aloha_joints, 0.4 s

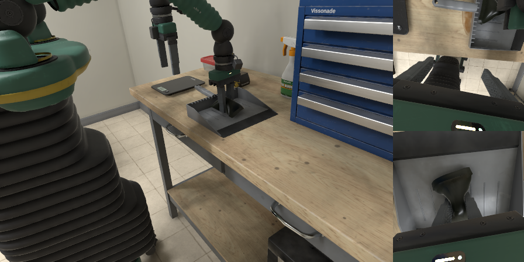R joints -14 71 -16 65 20 46 69, 608 -146 923, 0 -1 -100, -96 -27 0, 28. L joints -28 36 6 98 -5 46 37, 447 -51 1084, 0 0 -100, 0 -100 0, 110. Torso joints 809. Base. Camera 177 -921 1318, 32 82 -48, 90 -41 -10
[-0.489, 0.636, 0.111, 1.715, -0.094, 0.796, 0.644, 1.00, -0.243, 1.247, -0.271, 1.130, 0.351, 0.805, 1.204, 0.25, 0.809, 0.000, 0.000, 0.000]

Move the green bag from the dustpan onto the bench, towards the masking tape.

[-0.489, 0.634, 0.111, 1.716, -0.094, 0.796, 0.645, 1.00, -0.240, 1.203, -0.274, 1.161, 0.346, 0.820, 1.196, 0.22, 0.809, 0.000, 0.000, 0.000]
